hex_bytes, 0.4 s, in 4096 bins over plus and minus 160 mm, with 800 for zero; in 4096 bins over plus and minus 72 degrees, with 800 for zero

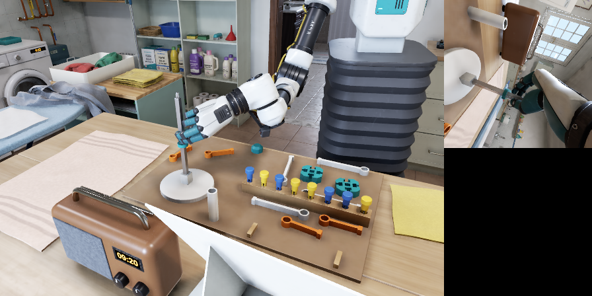R -111 377 751, -84 42 33, -36 1 -93, 9, tips 17 35 125, 24 59 126, 7 58 125, -10 43 56, -22 42 51. Base. Camera 553, -2 49 87, 100 4 0

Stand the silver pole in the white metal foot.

7F27FC801800800800A5F7F97538057FF89180180189E8028047FB82F7F97F9823800800800
